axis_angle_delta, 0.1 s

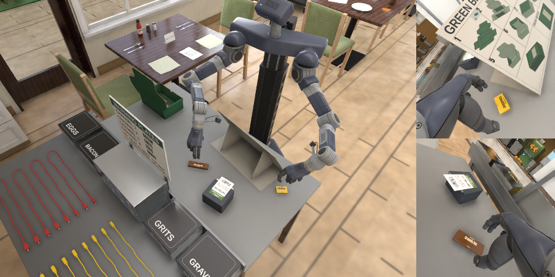R 642 -127 892, 0 0 -100, 96 29 0, 61, tips 15 9 124, 24 85 125, 6 85 125, -10 40 66, -21 39 60. L 576 358 891, 0 0 -100, -47 88 0, 78, tips 15 0 124, 24 -94 125, 7 -93 126, -10 -40 66, -22 -39 60. Base. Camera 1428 367 2035, -58 -32 -75, -49 87 0

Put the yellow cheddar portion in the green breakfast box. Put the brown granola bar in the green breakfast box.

right position: 1.5 0.4 -3.6; rotation: 0.62 -0.02 -0.78 0.6; gripper: 6.1; thumb: 0.0 0.0 0.0; index: 0.0 0.0 0.0; middle: 0.0 0.0 0.0; ring: 0.0 0.0 0.0; little: 0.0 0.0 0.0
left position: 0.7 -1.7 -3.6; rotation: -0.02 0.09 -1.00 1.9; gripper: 8.0; thumb: 0.0 0.1 0.0; index: 0.0 0.0 0.0; middle: 0.0 0.0 0.0; ring: 0.0 0.0 -0.1; little: 0.0 0.0 0.0
base: 0.0 0.0 0.0
